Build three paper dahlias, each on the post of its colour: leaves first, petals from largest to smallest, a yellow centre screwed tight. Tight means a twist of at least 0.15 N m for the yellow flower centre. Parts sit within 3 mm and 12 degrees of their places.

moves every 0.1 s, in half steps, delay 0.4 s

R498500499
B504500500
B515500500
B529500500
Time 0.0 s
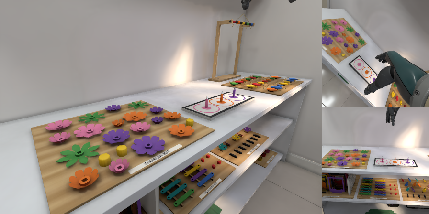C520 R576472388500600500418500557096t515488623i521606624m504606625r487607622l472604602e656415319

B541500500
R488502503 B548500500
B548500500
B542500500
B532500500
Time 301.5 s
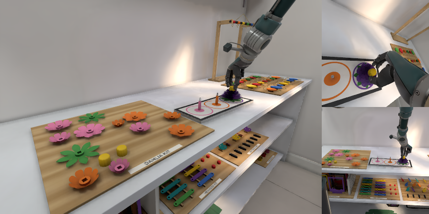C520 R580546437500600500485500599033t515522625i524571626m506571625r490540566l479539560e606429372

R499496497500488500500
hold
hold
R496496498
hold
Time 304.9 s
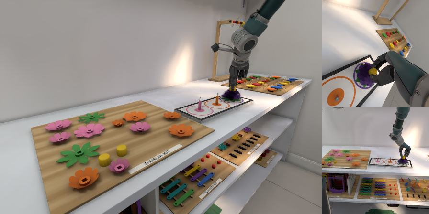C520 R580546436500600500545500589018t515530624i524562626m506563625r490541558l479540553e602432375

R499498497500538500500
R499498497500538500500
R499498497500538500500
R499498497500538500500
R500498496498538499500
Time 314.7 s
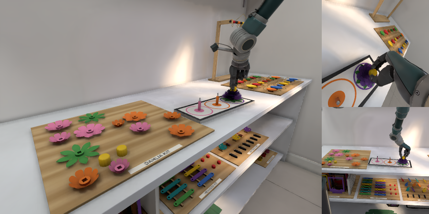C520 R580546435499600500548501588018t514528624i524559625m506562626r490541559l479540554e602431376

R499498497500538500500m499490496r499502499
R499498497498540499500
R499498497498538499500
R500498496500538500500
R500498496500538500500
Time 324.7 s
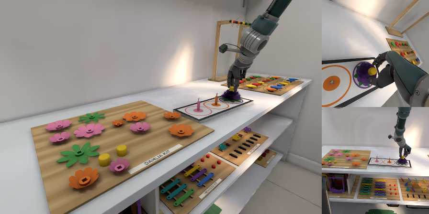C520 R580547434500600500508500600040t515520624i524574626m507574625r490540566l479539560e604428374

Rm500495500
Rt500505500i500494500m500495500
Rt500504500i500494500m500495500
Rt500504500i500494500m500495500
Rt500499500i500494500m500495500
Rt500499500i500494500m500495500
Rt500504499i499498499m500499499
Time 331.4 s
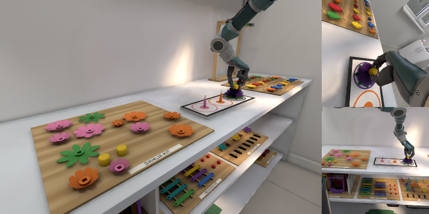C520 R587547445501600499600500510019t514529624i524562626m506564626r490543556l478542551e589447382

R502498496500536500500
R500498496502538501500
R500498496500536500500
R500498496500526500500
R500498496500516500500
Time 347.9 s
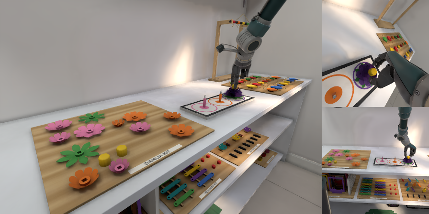C520 R587547445501600500523500597038t515520624i524573626m506574625r490540566l479539559e601431377

hold
hold
hold
hold
hold
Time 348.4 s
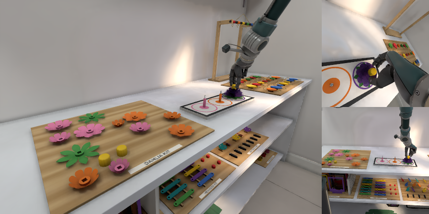C520 R587547445500600500509500600038t515520624i524573626m506574625r490540566l479539559e601430376

R498498499
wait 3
R501500494t500504500i500495500m500495500
hold
R500498496t500504500i500494500m500495500
Rt500503500i500494500m500495500
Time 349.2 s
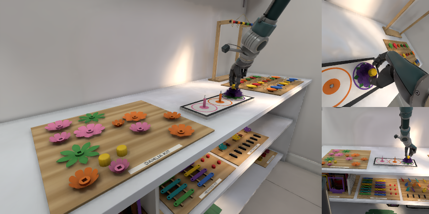C520 R587547446500600500509500600038t515520624i524573626m506574625r490540566l479539559e601431376

Rt500503500i500494500m500495500
Rt500503500i500494500m500495500
Rt500504500i500500499m500495500
Rt500504500i500501500m500495500
Rt500501500i500497500m500499500
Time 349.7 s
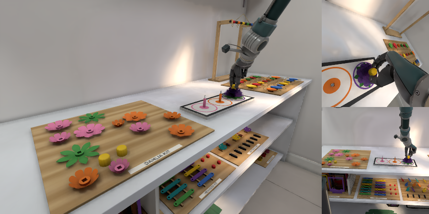C520 R587547445500600500509500600025t515525624i524565626m506566626r490540566l479539559e601430376

Rt500505498i499494499m500497498r500500499l500500499
Rt500503499i500495499m500498498r500500497l500500498
Rt500504499l500500497
Rt501505499m500497499r500500497
R500498496500504500500r500500497l501500498
R500498496500512500500i499497499l501501498
R499498497500522500500r500501498
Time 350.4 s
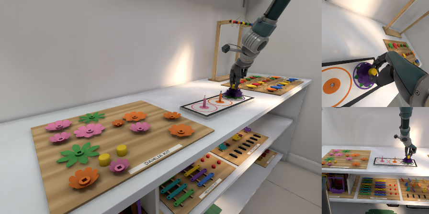C520 R587547445500600500509500600021t515527624i524562626m506563625r490540564l479539558e601430376

R499498497500532500500
R499498497500536500500r500501498l500501499
R499498497500536500500
R499498497500536500500
R499500497500538500500
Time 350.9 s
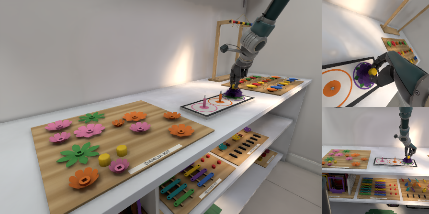C520 R587547445500600500521500598020t515527624i524562625m507563625r490541560l479540555e601431377

R501500498501538498500t502506499r499501499l500500499
R501498498501536498500
R499498497500536500500t502508498i499497499
R499498497500536500500r500501499l500500499
R499498497500536500500i499496499m500496498r500501498l500501499
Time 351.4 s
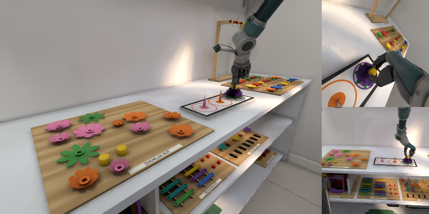C520 R587547445500600500553500585020t515527624i524562625m507563625r490541559l479541554e599435378

R499498497500536500500
R501498498500536500500l500501499
R501498498500538500500
R501498498500538500500
R499498497500536500500
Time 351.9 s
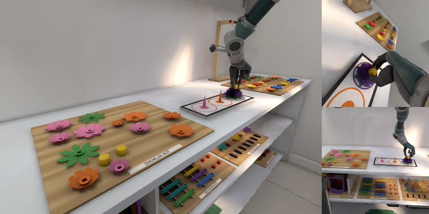C520 R587547445500600500576500566020t515528624i524562625m507563625r490543557l478541552e597438379

R499498497500536500500
R499498497500536500500
R501498498500536500500e474524510
R501498498500536500500
R499498497501536498500
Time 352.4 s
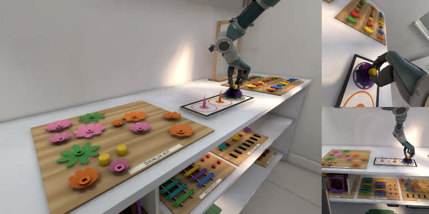C520 R587547445500600500594500533020t515527624i524562625m507562625r490543556l478542551e593446381

R502498496500538500500
R502498496500538500500
R501498498500536500500
R501498498500536500500
R501498498500536500500
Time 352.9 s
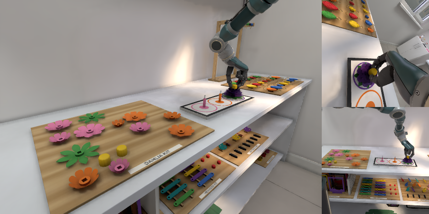C520 R587547446500600500600500503020t515527624i524562625m507562625r490543556l478542551e588450382

R499498497500536500500
R500498496500534500500
R500498496500526500500
R501498494500518500500
hold
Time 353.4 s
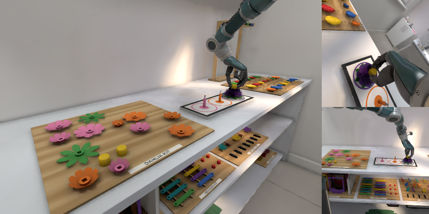C520 R587547446500600499594500466020t515527624i524562625m507562625r490543556l478542551e579458384

hold
hold
hold
hold
Rm499497499
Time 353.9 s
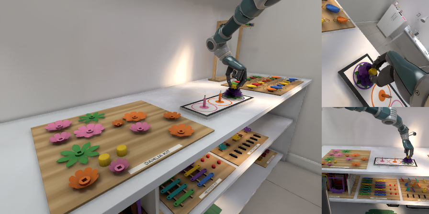C520 R587547446500600499587500450020t515527624i524562625m507562625r490543556l478542551e574461385

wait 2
Rt501504500i500498500m500499500
Rt500499500i500499500m501500500
Ri500501500m501501500
R501498494t500498500i500502500m500502500
Rt500498500i500503500m500503500
Rt500497500i500504500m500503500
Rt500492500i500512500m500508500r500499502l501498502
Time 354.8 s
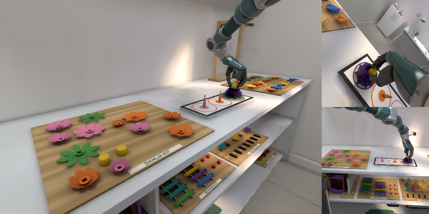C520 R587547446500600499587500450022t515526624i524562626m507563625r490543556l478542551e574461384

Ri500513500m500508500r500497504l500499503
Rt500496500i500508500r500498506l501498505
Rt500501500i500501500r500499504l500499503
Rr500500503
Rr500500502l500500502
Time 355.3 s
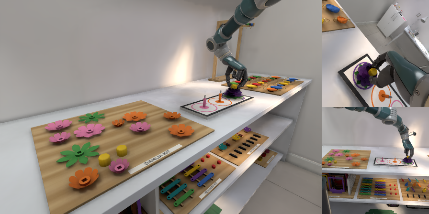C520 R587547446500600499587500450038t515519624i524573626m506571625r490541558l478541553e574461384

R500496496501498498500r500500502
R500496496501492498500r500500502
R501496494500482500500r500500502l500500502
R502494495500470500500r500500502
R502494495500464500500
R500496496500462500500l501499501
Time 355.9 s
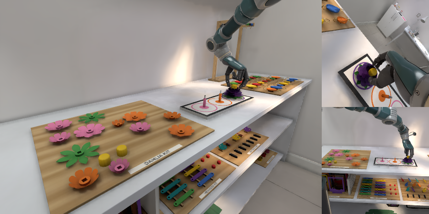C520 R587547446500600499587499451039t515520624i524574626m506573625r490540564l478540558e575461384

R500496496499460502500
R501496498501460503500
R502498496502460501500
R500498496500462500500
R499498497500462500500
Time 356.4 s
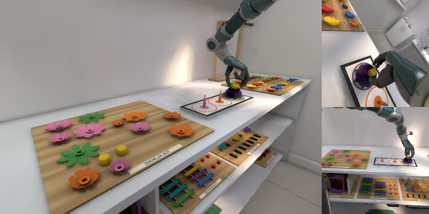C520 R587547445501600499597499475039t515520624i524574626m506573625r490540566l478539559e583455383

R501498498500460500500
R502498496500460500500
R500498496500462500500
R499498497502462501500
R499498497502460501500
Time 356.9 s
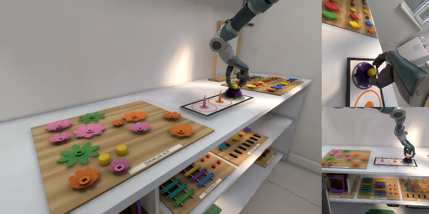C520 R587547446501600499599500516039t515520624i524574625m506573625r490540566l479539560e591447381

R501498498500460500500
R501498498500462500500
R501498498500462500500
R500498496500460500500
R500498496502460501500
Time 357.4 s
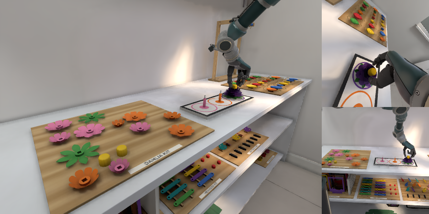C520 R587547446501600500586499550039t515520624i524574626m506573625r490540566l479539560e596441379

R500498496502462501500
R501498498499462502500
R501498498499460502500
R501498498500460500500
R499498497500462500500
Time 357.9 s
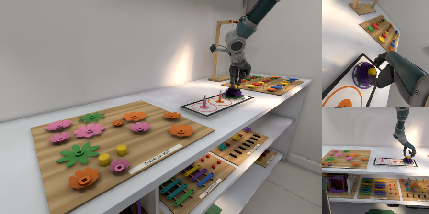C520 R587547446501600500565499576039t515520624i524574626m506573625r490540566l479539560e598436378

R497500497500462500500
R499500497502462501500
R502498496502466501500
R502498496500476500500
R501500498500488500500
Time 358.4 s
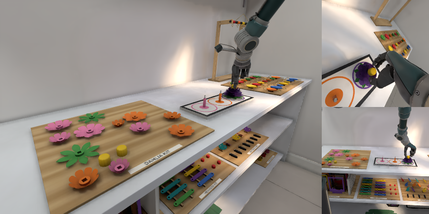C520 R587547446501600500534500594039t515520624i524574626m506573625r490540566l479539560e600432377

R499500497
hold
hold
hold
hold
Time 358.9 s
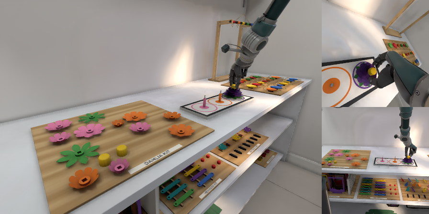C520 R587547446501600500509500600039t515520624i524574625m506573625r490540566l479539560e601431377

hold
R498498499
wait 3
Rt500504500i500495500m500495500
R500500496
Rt500504500i500494500
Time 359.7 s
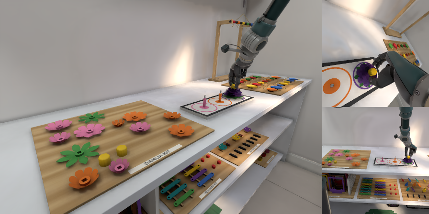C520 R586547446501600500509500600039t515520624i524574625m506573625r490540566l479539560e601431377

Rt500504500i500494500m500495500
Ri500494500
Rt500503500i500497500m500495500
Rt500504500i500500499m500495500
Rt500504500m500495500
Rt501500500i500498500m499500500
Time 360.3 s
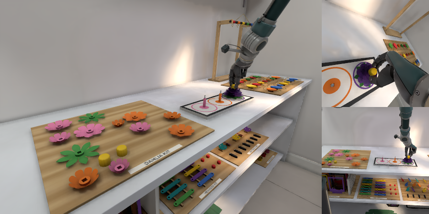C520 R586547446501600500509500600027t515525624i524567626m506567625r490540566l479539560e601431377

Rt500504499i499495500m500498499r500500499l500500499
Rt500506498i499494499m500497498r500500497l500500497
Rt500505499i499496499
Rt500506499i499495499r500500497l501500497
Rr500500497l501501497
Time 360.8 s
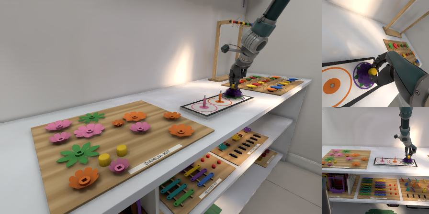C520 R586547446501600500509500600023t515527624i524565626m506563626r490540566l479539560e601431377

hold
Rr500501497
Rl500501499
hold
hold
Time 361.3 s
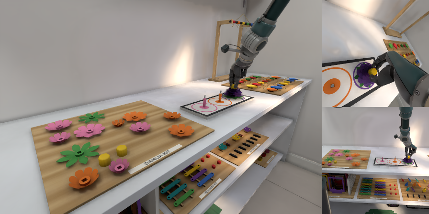C520 R586547446501600500509500600021t515528624i524565626m506563625r490540561l479540555e601431377

hold
R500500496500504500500
R500500496500512500500
R499500497500522500500
R501500498500532500500
R502498496500536500500t502506499m500497500r500501499l500500499
R502498496500536500500t503507498i499494498
R502500496500538500500t503508498r500501498
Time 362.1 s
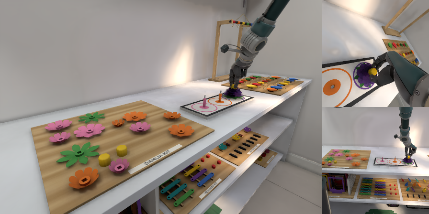C520 R586547446500600500515499599021t514528624i524564626m506563625r490541560l479541554e601431377

R499500497498536499500t504509498i499494498m500496498l500501499
R499500497498526499500r500501498l500501498
R499498497500518500500
R499498497501514498500r499501498
R499498497500512500500
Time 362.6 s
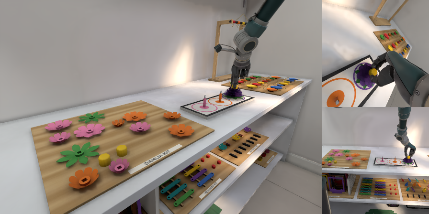C520 R586547446500600501543500590021t513527624i524564626m506562626r490542559l479541553e600433377

R499498497500512500500
R499498497500514500500
R499498497500522500500
R498498499500532500500
R499498497500536500500
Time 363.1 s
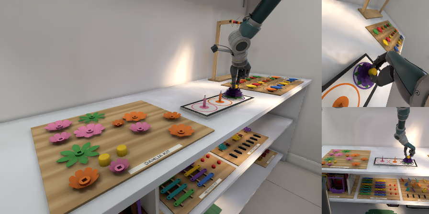C520 R587547446501600500559500581020t515528624i524562625m507563625r490543556l478542551e599435378

R499498497500536500500
R499498497501536498500
R499498497501538498500
R501498498500538500500
R501500498500536500500
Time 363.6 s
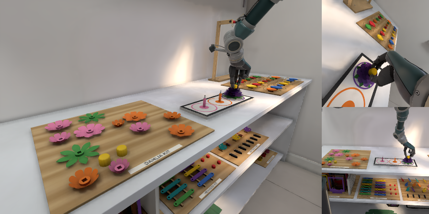C520 R586547446500600499578500563020t514528624i524562625m507563625r490543556l478542551e597440379

R500500496500536500500e476524509
R499498497500536500500
R499500497500536500500
R502500496500538500500
R502498496500538500500
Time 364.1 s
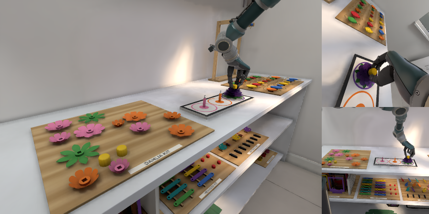C520 R586547446501600499594500533019t515528624i524562625m507562625r490543556l478542551e592446381

R501498498501536498500
R501498498501536498500
R501498498500536500500
R502498496500538500500
R502498496502538501500t504509498
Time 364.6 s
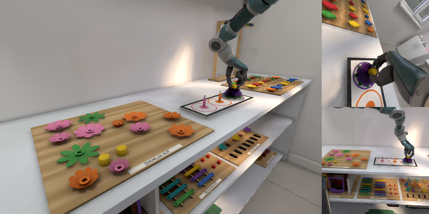C520 R586547446500600499600500499020t514528624i524562625m507562625r490543556l478542551e586452383

R502498496502536501500
R502498496500534500500
R500498496500526500500
R500498496501516498500
R500498496501508498500
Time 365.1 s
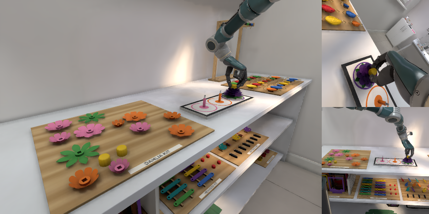C520 R586547446500600499594500466020t515528624i524562625m507563625r490543556l478542551e578459384

hold
hold
Rt502508498i499497499m499496499
Rt501503500i500499500m500499500
Rt500499500i500501500m500501500
